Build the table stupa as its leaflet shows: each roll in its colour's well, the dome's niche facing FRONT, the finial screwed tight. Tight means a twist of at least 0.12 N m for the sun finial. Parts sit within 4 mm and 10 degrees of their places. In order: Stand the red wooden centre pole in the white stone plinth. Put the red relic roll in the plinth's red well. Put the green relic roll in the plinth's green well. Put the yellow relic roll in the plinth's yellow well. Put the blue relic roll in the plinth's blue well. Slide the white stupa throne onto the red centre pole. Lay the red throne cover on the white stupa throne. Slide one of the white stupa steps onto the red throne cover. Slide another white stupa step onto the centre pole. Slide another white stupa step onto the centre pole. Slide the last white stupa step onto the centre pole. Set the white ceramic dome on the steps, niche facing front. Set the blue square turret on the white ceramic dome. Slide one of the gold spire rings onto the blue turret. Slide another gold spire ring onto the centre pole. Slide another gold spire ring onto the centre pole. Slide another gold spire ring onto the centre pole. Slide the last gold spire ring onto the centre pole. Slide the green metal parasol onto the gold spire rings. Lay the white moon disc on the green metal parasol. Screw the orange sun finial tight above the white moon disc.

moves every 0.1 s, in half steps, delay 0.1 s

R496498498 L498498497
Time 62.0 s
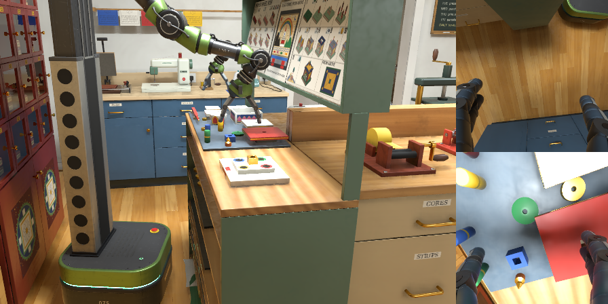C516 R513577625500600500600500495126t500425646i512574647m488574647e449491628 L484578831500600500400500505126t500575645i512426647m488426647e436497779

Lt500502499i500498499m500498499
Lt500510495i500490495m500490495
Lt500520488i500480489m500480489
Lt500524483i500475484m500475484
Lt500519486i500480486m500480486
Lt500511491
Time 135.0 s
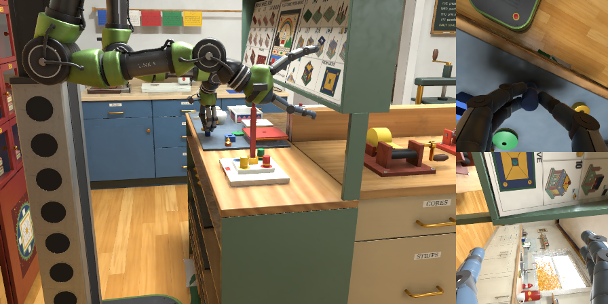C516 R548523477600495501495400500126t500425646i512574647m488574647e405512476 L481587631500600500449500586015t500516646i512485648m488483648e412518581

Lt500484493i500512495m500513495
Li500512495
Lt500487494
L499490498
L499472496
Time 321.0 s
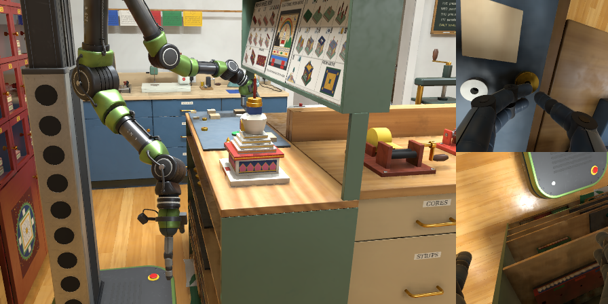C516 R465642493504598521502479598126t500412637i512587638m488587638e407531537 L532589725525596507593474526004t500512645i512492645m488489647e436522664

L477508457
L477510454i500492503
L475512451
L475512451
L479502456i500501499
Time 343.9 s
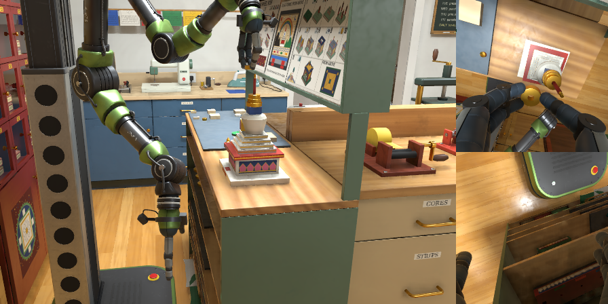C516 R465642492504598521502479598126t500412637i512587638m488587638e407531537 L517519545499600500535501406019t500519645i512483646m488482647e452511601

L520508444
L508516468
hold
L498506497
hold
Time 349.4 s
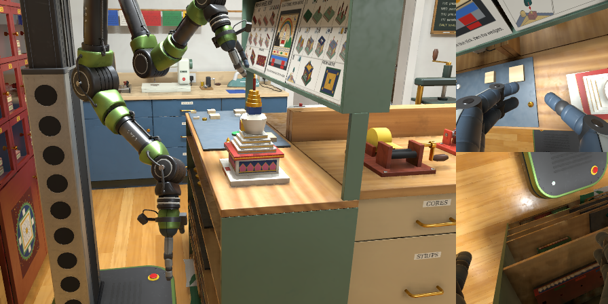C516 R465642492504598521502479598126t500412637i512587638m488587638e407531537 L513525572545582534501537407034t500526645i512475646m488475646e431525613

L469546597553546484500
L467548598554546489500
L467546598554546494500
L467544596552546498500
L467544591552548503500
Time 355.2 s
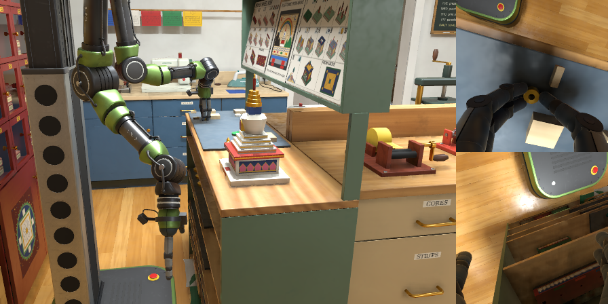C516 R465642492504598521502479598126t500412637i512587638m488587638e407531537 L474592702501600500465500594015t500518646i512485647m488486647e407533639

Li500505498
L499490498t500492497i500506498m500506497
L501472494m500507498
L506454472
L518444435
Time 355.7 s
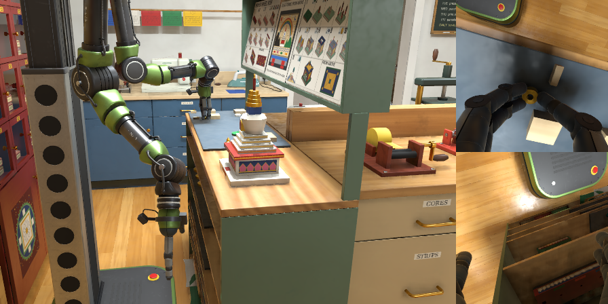C516 R465642493504598521502479598126t500412637i512587638m488587638e407531537 L475590702501600500465500594013t500515645i512485646m488485647e407533639

L530444404
L537446384
L539448377500504500500
L539450374498512501500
L539450374498522501500
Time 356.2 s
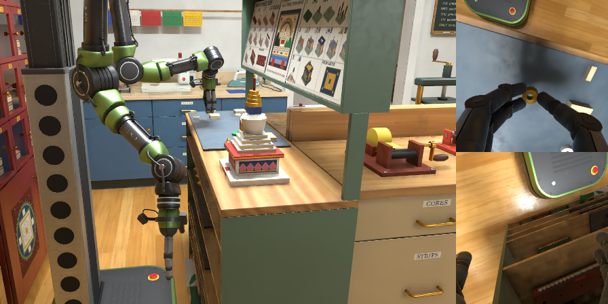C516 R465642492504598521502479598126t500412637i512587638m488587638e407531537 L481578681501600501466499594013t500515645i512485646m488485647e405533637

L541450370497532500500
L541450370497542500500
L543450372497548500500
L541450373498550501500
L541452373498550501500
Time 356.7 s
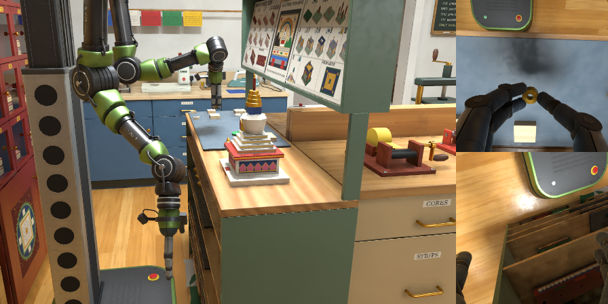C516 R465642492504598521502479598126t500412637i512587638m488587638e407531537 L490568654500600501492499600013t500515645i512485646m488485647e406533636

L541454370497552500500
L539456370497552500500
L537456368497552500500
L536458369497552500500
L536456369497552500500
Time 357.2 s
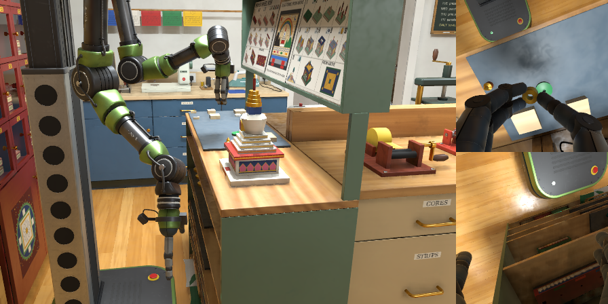C516 R465642492504598521502479598126t500412637i512587638m488587638e407531537 L498559627500600500528500596013t500515645i512485646m488485647e413532632

L533454369497550500500
L533450369500550500500
L533448369500550500500
L533444372499552498500
L531442373497552500500
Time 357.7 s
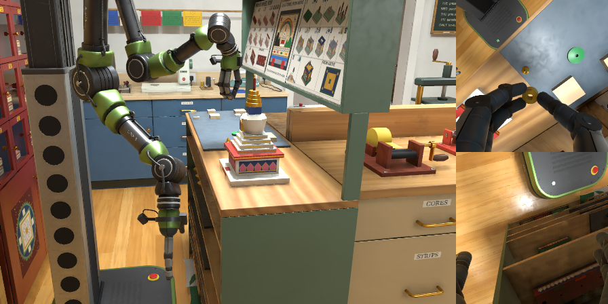C516 R465642492504598521502479598126t500412637i512587638m488587638e407531537 L505549599500600501561500579013t500515645i512485646m488485647e424529624

L529438377497552500500
L529436380498550501500
L530430381499548498500
L531424383499546498500
L531418386499540498500t500494499i500507498m500508497
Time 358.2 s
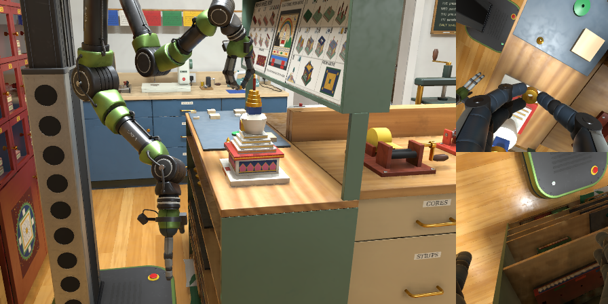C516 R465642492504598521502479598126t500412637i512587638m488587638e407531537 L511536573500600500585500552013t500515645i512485646m488485647e435523611

L530418388497532500500
L530420388497522500500
L532426387
L531438386t500492497i500505498m500506498
L527454391
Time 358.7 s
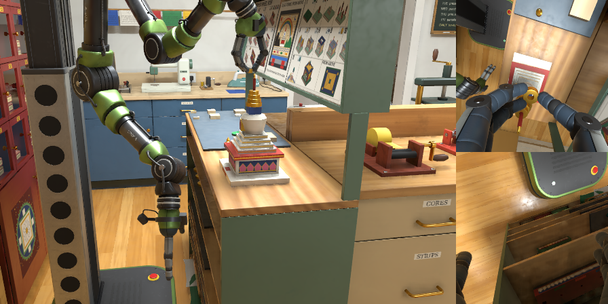C516 R465642492504598521502479598126t500412637i512587638m488587638e407531537 L518520549499600500594501535013t500516646i512486646m488486647e447511595

L521478409
L513504437
L504518466
L500516487
hold
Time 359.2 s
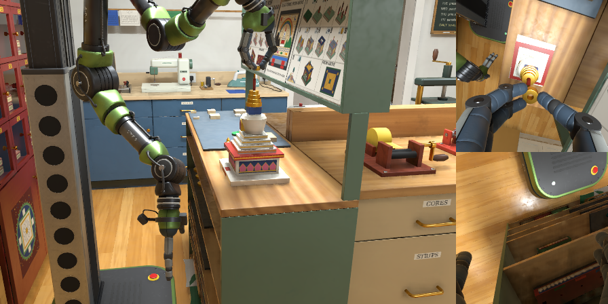C516 R465642492504598521502479598126t500412637i512587638m488587638e407531537 L522518533499600500594501535013t500516645i512485646m488486647e451500584

hold
hold
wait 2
L495498504
hold
L496498505
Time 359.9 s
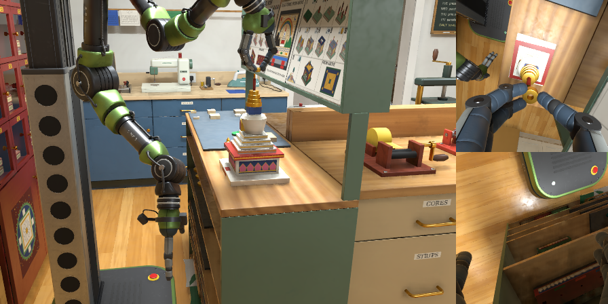C516 R465642492504598521502479598126t500412637i512587638m488587638e407531537 L522519533500600499594500535013t500516645i512485646m488486647e451500583

hold
hold
hold
L493500500504500502500
L488504501508500504500
L487510500
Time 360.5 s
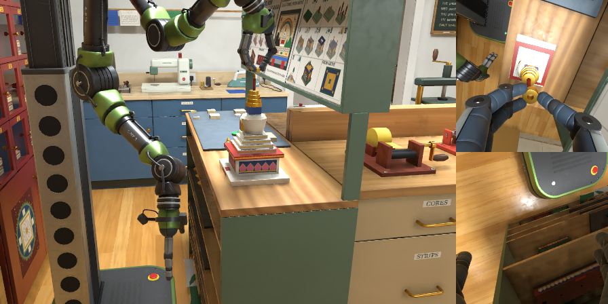C516 R465642492504598521502479598126t500412637i512587638m488587638e407531537 L521519533499600500594501535013t500516645i512485646m488486647e451500584

L491516502
L494520502
L497524502
L498532504
L498540504
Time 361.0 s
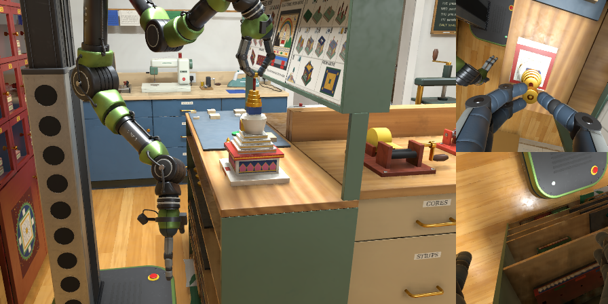C516 R465642492504598521502479598126t500412637i512587638m488587638e407531537 L520523533498600503594501535013t500516645i512485646m488486647e450500583

L498542504
L500540503
L500530503
hold
L497506502
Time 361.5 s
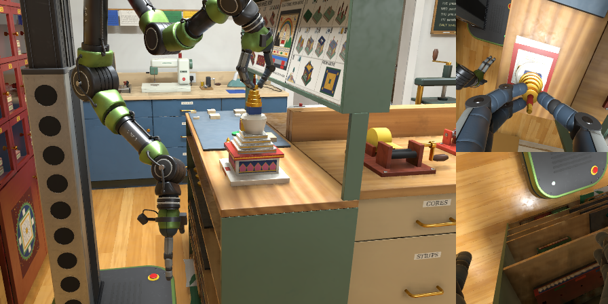C516 R465642492504598521502479598126t500412637i512587638m488587638e407531537 L521531533498600503594501535013t500515645i512485646m488486647e449503585

hold
L497500502
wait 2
Lt500496499i500503500m500504499
Lt500511504i500488504m500489503
Lt500534506i500472505m500469505
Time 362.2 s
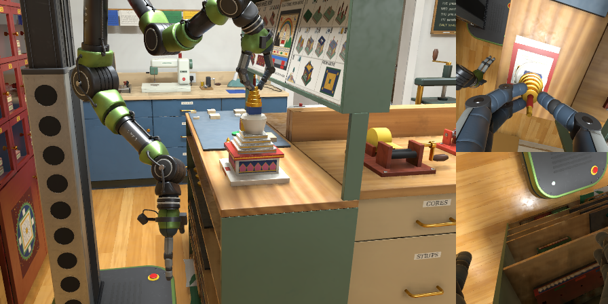C516 R465642492504598521502479598126t500412637i512587638m488587638e407531537 L521532533498600503594501535013t500516645i512485647m488486647e449503585

Lt500546503i500456503m500455503
Lt500544498i500459499m500452498
Lt500529495i500470496m500469496
Lt500518495i500479495m500481495
Lm500491497
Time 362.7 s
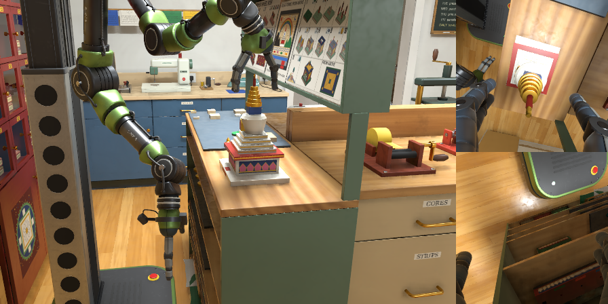C516 R465642492504598521502479598126t500412637i512587638m488587638e407531537 L521532533498600503594501535112t500566648i512439650m488435650e449503585

Lm500495498
L497488502t500501499i500498499m500499499
L498472504
L495474524
L490502556
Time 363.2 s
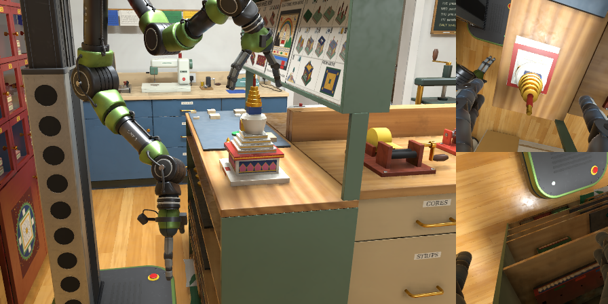C516 R465642492504598521502479598126t500412637i512587638m488587638e407531537 L521530533498600503594501535126t500574645i512427647m488427647e449503585

L485536589t500498501i500501501m500501501
L484558611t500494502i500504501m500504501
L484568621t500492500i500507500m500508500
L485574622t500489499i500511499m500511499
L485576622499500498500t500491499i500509499m500510499
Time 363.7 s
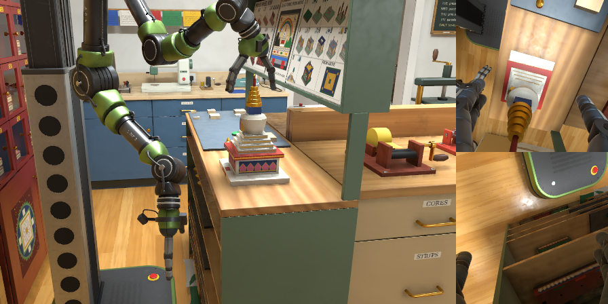C516 R465642492504598521502479598126t500412637i512587638m488587638e407531537 L519537550498600503594501535121t500569647i512431648m488431647e444513597

L485574622t500490499i500510499m500510499
L484572623t500488500i500511500m500512500
L484572623t500488500i500512500m500512500
L485570625499500498500t500488499i500512500m500513499
L485568625t500488494i500512496m500512494
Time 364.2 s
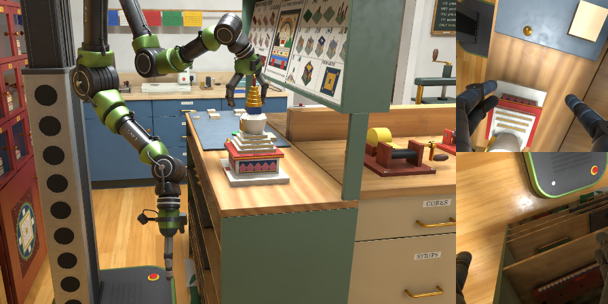C516 R465642492504598521502479598126t500412637i512587638m488587638e407531537 L517552576499600502594501535087t500552645i512447647m488449646e433525614

L485568625t500488489i500512491m500513489
L485570625499500498500t500494493i500509491m500506493
L484572623t500495493m500504493
L483572626i500502496m500501498
L483572626499500498500t500497499i500501500m500502499
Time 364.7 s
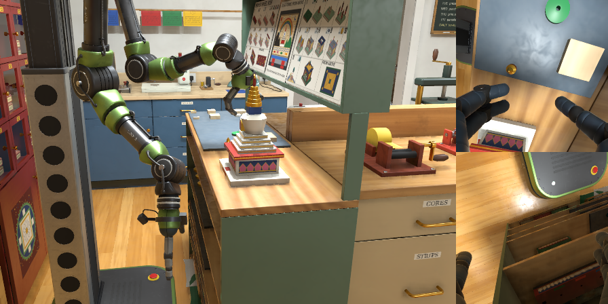C516 R465642492504598521502479598126t500412637i512587638m488587638e407531537 L515567602499600501594500535057t500538636i512464638m488464637e421531627

L483572626t500499498i500502497m500501498
L485568618t500498500i500501500m500501500
L486562609t500496498i500503499m500503499
L488550590t500499500i500499500m500500499
L491538570t500498499i500502499m500502499
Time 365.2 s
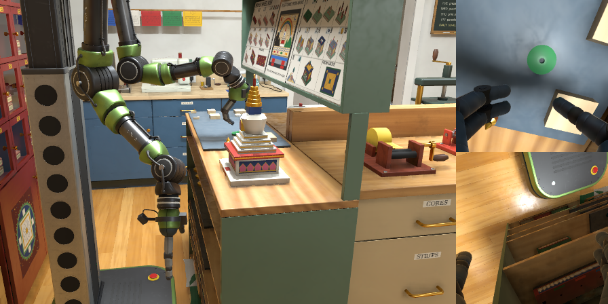C516 R465642492504598521502479598126t500412637i512587638m488587638e407531537 L513581625499600500594501535052t500535634i512466636m488466635e411532634

L493524546t500503500i500498500m500498500
L494512525t500500499i500501500m500500501
L496504511500500500500t500502499i500500498m500499499
hold
hold
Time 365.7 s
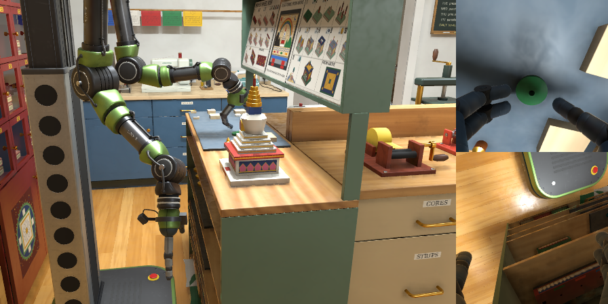C516 R465642492504598521502479598126t500412637i512587638m488587638e407531537 L512588637500600500594500535051t500534632i512466635m488467635e409533635

hold
hold
hold
L499498498
hold
L499500498
L499500498
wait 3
L498512497
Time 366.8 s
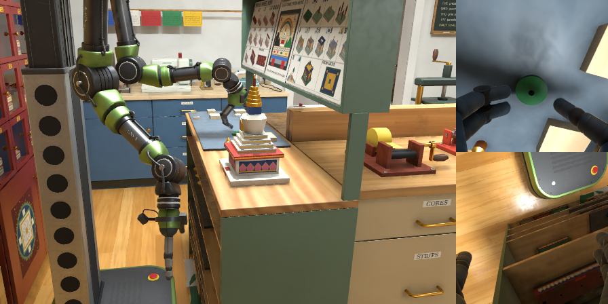C516 R465642492504598521502479598126t500412637i512587638m488587638e407531537 L512588637499600500594501535052t500535632i512466633m488466633e409533635

L496528495500500497500
L498534497
L497532500t500496497i500504497m500504497
L497522500t500495497m500505497
L496514501t500495498i500504498
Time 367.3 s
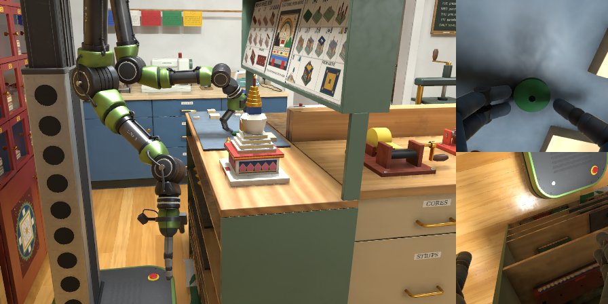C516 R465642492504598521502479598126t500412637i512587638m488587638e407531537 L512593636500600500594500535048t500533631i512468632m488468632e409533635

Lt500496499i500504499m500504499
Lt500495500i500505500m500505500
Lt500495500i500505500m500505500
Lt500495500i500505500m500505500
Lt500495500i500501500m500499500
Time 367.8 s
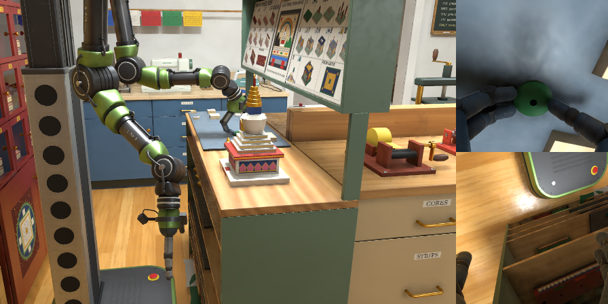C516 R465642492504598521502479598126t500412637i512587638m488587638e407531537 L511594636501600500594499535036t500527630i512474631m488474631e408533635

Lt500496499i500503499m500503499
Lt500493496i500506497m500506497
Lt500490494i500509496m500509496
hold
Lm500509497
L499488498
L499468496
L503444478
